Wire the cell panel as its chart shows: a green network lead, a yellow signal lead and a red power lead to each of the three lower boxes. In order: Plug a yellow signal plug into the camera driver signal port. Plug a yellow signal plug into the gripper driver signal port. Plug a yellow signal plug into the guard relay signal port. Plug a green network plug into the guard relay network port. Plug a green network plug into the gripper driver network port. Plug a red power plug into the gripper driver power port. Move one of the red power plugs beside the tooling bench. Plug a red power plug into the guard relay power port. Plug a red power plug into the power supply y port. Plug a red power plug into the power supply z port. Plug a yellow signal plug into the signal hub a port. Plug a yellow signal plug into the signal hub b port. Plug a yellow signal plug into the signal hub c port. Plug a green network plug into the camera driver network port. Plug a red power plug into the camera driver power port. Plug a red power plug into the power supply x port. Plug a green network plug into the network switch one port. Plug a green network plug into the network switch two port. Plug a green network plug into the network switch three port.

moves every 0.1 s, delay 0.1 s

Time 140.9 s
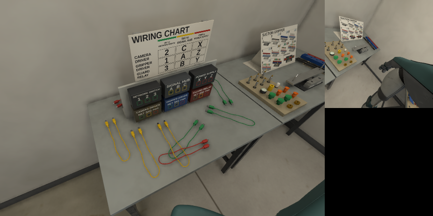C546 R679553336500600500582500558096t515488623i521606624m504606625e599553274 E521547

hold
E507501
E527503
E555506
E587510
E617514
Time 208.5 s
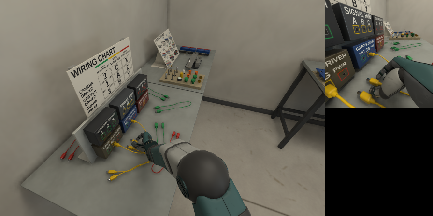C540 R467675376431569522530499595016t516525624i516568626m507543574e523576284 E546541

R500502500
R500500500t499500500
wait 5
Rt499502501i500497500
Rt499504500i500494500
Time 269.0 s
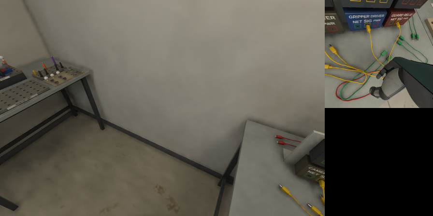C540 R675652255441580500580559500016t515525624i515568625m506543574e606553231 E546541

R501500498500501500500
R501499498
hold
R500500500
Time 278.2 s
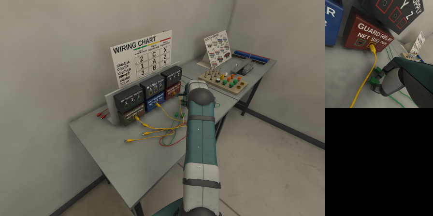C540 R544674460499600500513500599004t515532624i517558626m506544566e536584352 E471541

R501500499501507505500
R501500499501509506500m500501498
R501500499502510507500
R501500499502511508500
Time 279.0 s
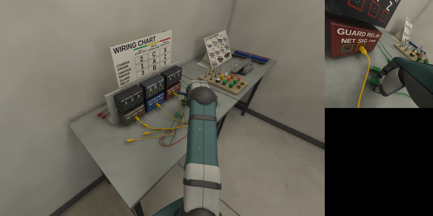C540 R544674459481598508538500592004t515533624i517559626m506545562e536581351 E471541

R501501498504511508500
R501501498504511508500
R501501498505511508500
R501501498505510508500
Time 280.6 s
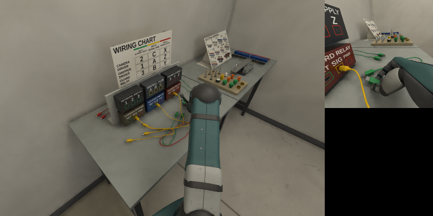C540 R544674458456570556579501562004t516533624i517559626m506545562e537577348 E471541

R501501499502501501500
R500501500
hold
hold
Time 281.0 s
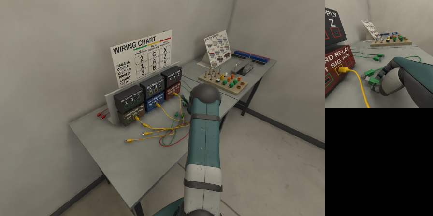C540 R544674458455568558580501561004t516533624i517559626m506545562e538577348 E471541

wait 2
Rt501508498i500491497
Rt500503499i500497499
Rt500499500i500501500
Rt500497500i500503500
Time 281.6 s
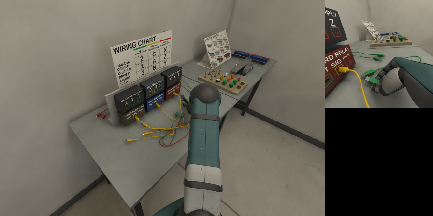C540 R544675457455568558580501561005t516532625i516559626m506545562e538577348 E471541

Rt500496500i500504500
R500499499
hold
Rt500500499i500502500m500499505
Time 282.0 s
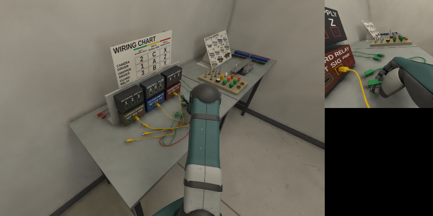C540 R544675457455568558580501561011t516528625i516563626m506545562e538577348 E471541

Rt499500500i499501500m500499504
Rm500499507
Rm500500504
hold
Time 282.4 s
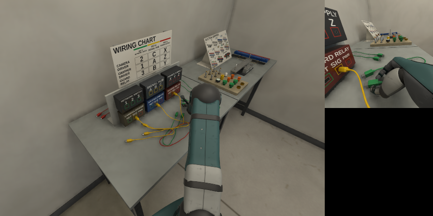C540 R544675457455568558580501561011t515528624i515565626m507543568e538577348 E471541

Rt500501500m500500502
Rt500499500i500502500m500500502
R500500501499499499500m500500502
R499500501497498497500m500500502
R499499502496496495500m500500502
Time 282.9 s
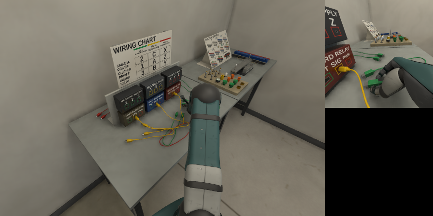C540 R544675457456569557579500561013t515528624i515566626m507544571e538577348 E471541

R499499502495494493500m500500502
R499499502493493491500
R498499502492492490500
R499498502492491490500
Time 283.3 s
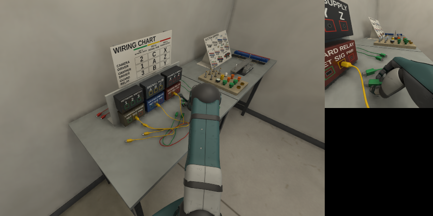C540 R544675458459578547573498568013t516528624i515567626m507543573e537577348 E471541

R499498502492491490500
R499499503492490490500
R499499503492490491500
R499499503492490491500
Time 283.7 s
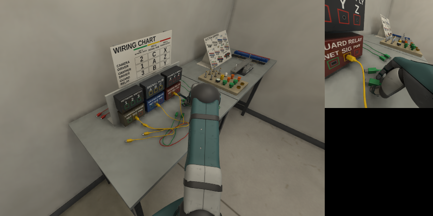C540 R544674458465588532562496578013t516528624i515567626m507543574e537577348 E471541

R499500503492490491500
R499500503493490492500
R499500502494491493500
R499499501496493495500t498499500
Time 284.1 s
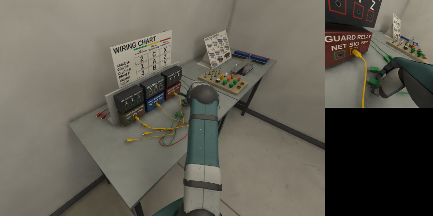C540 R544674459473595518550498586013t516528624i515567626m507543574e537579349 E471541

R499499500497495497500
hold
Rt501500500
R500500500500500500500t501500500
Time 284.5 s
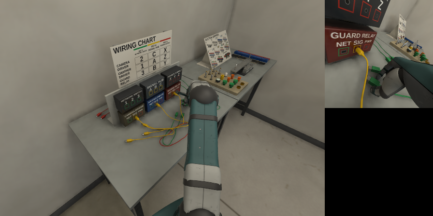C540 R544674459476596512545500589013t515527624i515567626m507543574e537580349 E471541

Rt501505500i500494500
hold
Rt500505500i500493500
Rt500505500i501493500
Ri501493500
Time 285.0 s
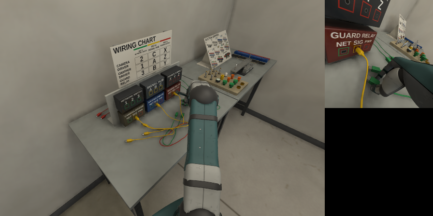C540 R544674459476596512545500589006t515532625i515561626m507543574e537580350 E471541

Rt500503499i501495498
Rt500506498i501493497m500500497
hold
Rt500510498i501491498m500500497
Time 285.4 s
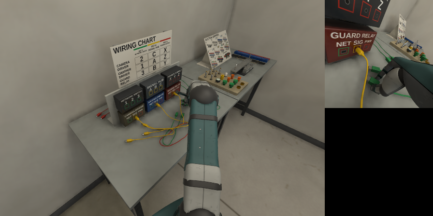C540 R544674459476596512545500589005t515532625i516559626m507544572e537580349 E471541

Rt501509498m500500497
hold
Rm500500497
hold
Rm500500497
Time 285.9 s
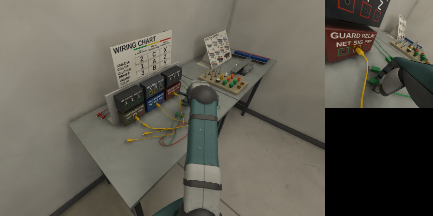C540 R544674459476596512545500589004t515532625i516559626m507544568e537580350 E471541

hold
hold
R500500500500501501500
R500500500501503503500
R500501500502506505500
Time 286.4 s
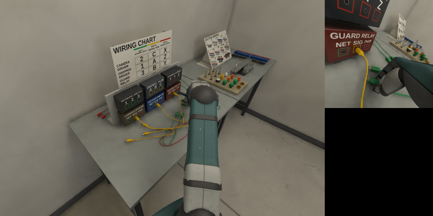C540 R544674459475596513546500589004t515532625i516559626m507544566e537580350 E471541

R501501499503508506500
R501501498505509507500
R501502498506510508500
R501501498506510508500
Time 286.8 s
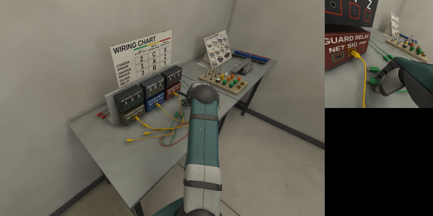C540 R544674459469593522556500583004t515532625i516559626m507544565e537579349 E471541

R501501498506510509500
R501502498507510509500
R501502498508509509500
R501502498508509508500
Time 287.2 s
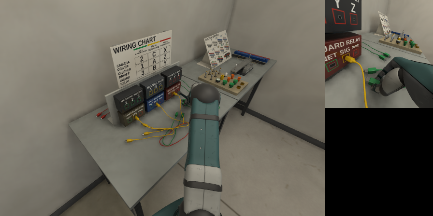C540 R544674458462585535568500574004t515532625i516559626m507544565e537577348 E471541

R501502498508508509500
R500503498509508509500
R500503499510508508500
R501503499509506507500
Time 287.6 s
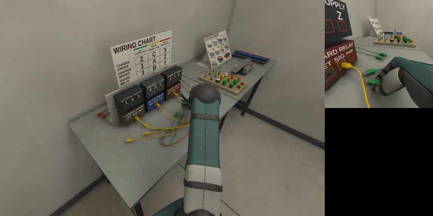C540 R544675458457575550576501565003t515533625i516558626m507544565e537577348 E471541

R501502499508505507500
R500501499506504505500
R500500499505503504500
hold
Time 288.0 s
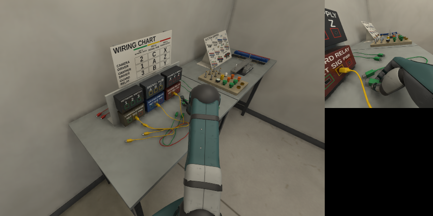C540 R544675458455565561580501560000t516535624i516555626m507544565e537578348 E471541

hold
hold
hold
hold
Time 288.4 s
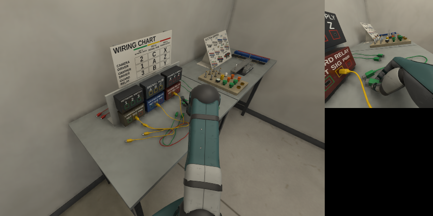C540 R544675458454564562581501559000t516535624i516555626m507544565e537578348 E471541

R500500500502501501500
R500500499504501502500
R500501499505502503500
R500501500505502503500
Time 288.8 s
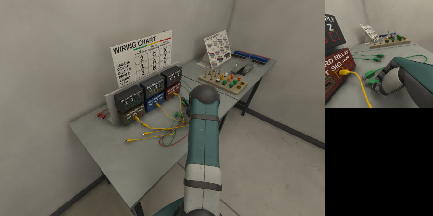C540 R544675458454561565582500558000t516535624i516555626m507544565e537578349 E471541

hold
hold
hold
hold
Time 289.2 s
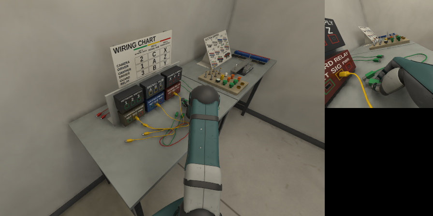C540 R544675458454557568582500557000t516535624i516555626m507544565e538579349 E471541

Rt502509497i501492497
Rt503521492i504480491m500500501
Rt505533484i507469482m500501500
Rt505536481i508465479m500501499
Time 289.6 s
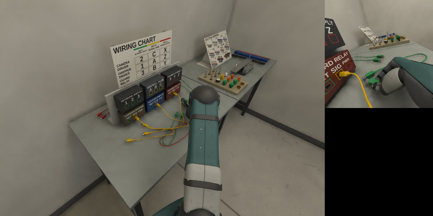C540 R544675458454557567582500557000t516536624i516555625m507544566e538579349 E471541

R500497499t505536481i508465479m500501498
R500494499
R499490498m500500498
R498488498i508465478
